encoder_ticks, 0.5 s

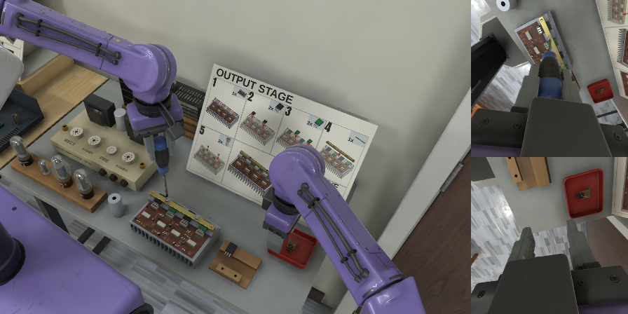R joints 106 62 78 121 -48 -107 1, 428 -221 973, 0 0 -100, 100 2 0, 46. L joints 143 25 54 112 -23 -83 143, 412 69 1054, 0 0 -100, 83 -56 0, 29. Torso joints 734. Base. Camera 10 -355 1709, 55 33 -76, 56 -83 4
3253,2756,2939,3425,1498,830,2055,46,3677,2332,2664,3319,1791,1106,3673,29,734,0,0,2048

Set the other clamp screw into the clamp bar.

3252,2756,2939,3425,1497,831,2055,46,3561,2390,2754,3323,1714,1037,3324,0,735,0,0,2048
